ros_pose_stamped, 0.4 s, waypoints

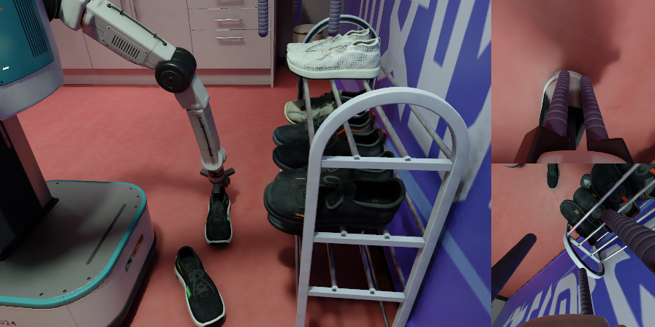R 709 -52 836, 0 0 -100, 0 100 0, 116. L 421 467 46, -3 29 -96, 81 57 15, 22. Camera 689 -682 955, -11 83 -54, 99 11 -3
right_pose: {position: {x: 0.7086, y: -0.0521, z: 0.8359}, orientation: {x: 0.000, y: -1.000, z: 0.001, w: 0.001}}
right_gripper: {position: 0.1160}
left_pose: {position: {x: 0.4209, y: 0.4669, z: 0.0463}, orientation: {x: -0.448, y: -0.881, z: -0.125, w: 0.081}}
left_gripper: {position: 0.0218}

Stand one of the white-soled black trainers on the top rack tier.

right_pose: {position: {x: 0.7089, y: -0.0519, z: 0.8356}, orientation: {x: 0.000, y: -1.000, z: 0.000, w: 0.000}}
left_pose: {position: {x: 0.4207, y: 0.4672, z: 0.0550}, orientation: {x: -0.449, y: -0.881, z: -0.125, w: 0.081}}
left_gripper: {position: 0.0000}
